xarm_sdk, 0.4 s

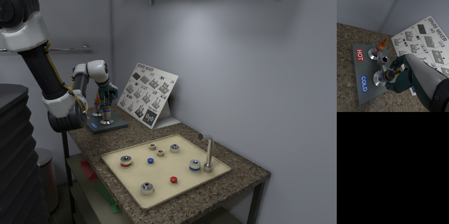R 494 -330 116, -1 -1 -100, 97 -26 -1, 43, tips 15 18 124, 24 76 125, 6 76 125, -10 40 64, -22 39 59. Base. Camera -626 -467 512, 92 -14 -36, -13 -99 5
arm.set_servo_cartesian([493.8, -329.7, 116.0, -179.6, 0.4, 74.8])
arm.set_gripper_position(384)
arm.move_thumb(15.2, 17.5, 124.5)
arm.move_index(24.2, 76.0, 125.2)
arm.move_middle(6.4, 75.8, 125.0)
arm.move_ring(-9.9, 40.2, 64.3)
arm.move_little(-21.5, 39.3, 58.6)
base.move(0.0, 0.0, 0.0)

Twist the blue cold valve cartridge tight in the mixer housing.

arm.set_servo_cartesian([493.0, -329.5, 116.5, -180.1, 0.2, 126.1])
arm.set_gripper_position(382)
arm.move_thumb(15.2, 17.2, 124.6)
arm.move_index(24.2, 75.9, 125.2)
arm.move_middle(6.5, 75.4, 125.0)
arm.move_ring(-9.9, 40.2, 66.3)
arm.move_little(-21.2, 39.2, 58.8)
